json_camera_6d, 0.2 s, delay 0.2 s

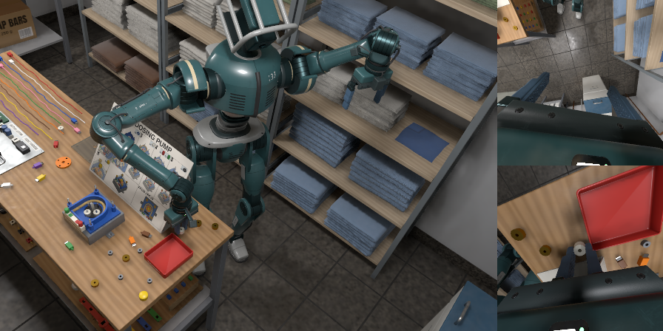R -237 220 1539, -13 68 72, -72 44 -54, 21. L 355 -200 1379, -13 68 72, 91 -21 36, 110. Base. Camera 2206, 12 -68 -72
{"right": {"position": [-0.237, 0.220, 1.539], "rotation": [0.686, 0.585, -0.433, -0.717, 0.441, -0.540], "gripper": 0.021}, "left": {"position": [0.355, -0.200, 1.379], "rotation": [-0.399, -0.702, 0.590, 0.908, -0.213, 0.359], "gripper": 0.110}, "base": [0.000, 0.000, 0.000]}

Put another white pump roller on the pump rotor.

{"right": {"position": [-0.328, 0.186, 1.474], "rotation": [0.270, 0.727, -0.631, -0.954, 0.115, -0.275], "gripper": 0.011}, "left": {"position": [0.354, -0.200, 1.379], "rotation": [-0.399, -0.702, 0.590, 0.908, -0.214, 0.359], "gripper": 0.110}, "base": [0.000, 0.000, 0.000]}
